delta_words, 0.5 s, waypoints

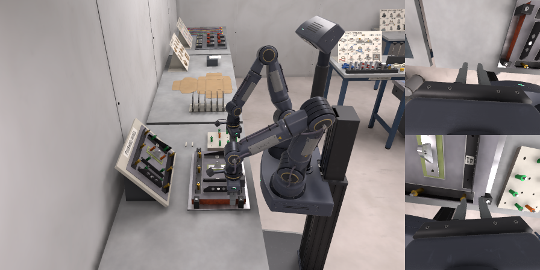R 139 994 1451, 0 100 0, -21 0 98, 28. L 93 892 920, 0 100 0, 2 0 100, 22. Base. Camera 1966, -2 54 84, 100 3 0

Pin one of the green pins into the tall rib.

R left 35 down 8 away 76 ccw 42 L right 0 B500500500
